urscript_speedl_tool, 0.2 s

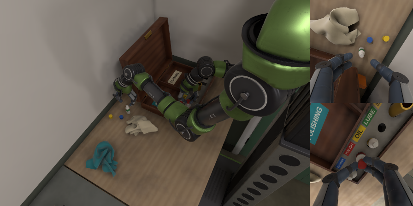R 143 891 702, 5 100 1, 98 -5 18, 10, tips 0 -15 145, 12 13 146, -12 12 145. L -181 878 696, 0 100 0, -97 0 25, 42, tips 0 30 145, 12 -29 147, -12 -29 146. Base. Camera 983, -3 79 61, 100 3 0

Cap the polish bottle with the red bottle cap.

speedl(in_tool([0.001, 0.001, 0.012, 0.00, 0.00, 0.00]), a=5) # right
rq_move(255) # right
set_thumb([0.000, 0.000, 0.000]) # right
set_index([0.000, 0.000, 0.000]) # right
set_middle([0.000, 0.000, 0.000]) # right
speedl(in_tool([0.000, 0.000, 0.000, 0.00, 0.00, 0.00]), a=5) # left
rq_move(171) # left
set_thumb([0.000, 0.000, 0.000]) # left
set_index([0.000, 0.000, 0.000]) # left
set_middle([0.000, 0.000, 0.000]) # left
set_base([0.000, 0.000, 0.00])
